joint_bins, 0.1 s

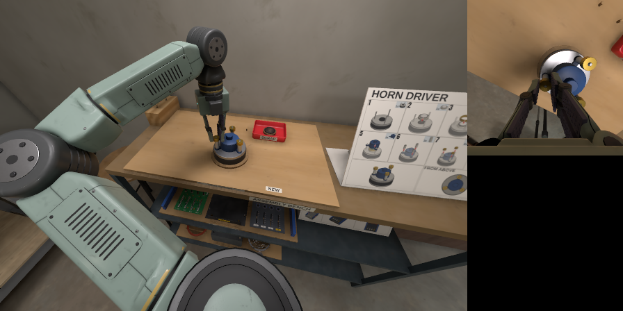R joints -66 109 67 105 65 106 -67, 653 68 118, 0 0 -100, 36 -93 0, 20. Torso joints 553. Base. Camera 238 1 436, 71 1 -70, 2 -100 0

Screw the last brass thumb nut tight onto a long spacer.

128 128 127 128 128 128 169 24 128 128 128 128
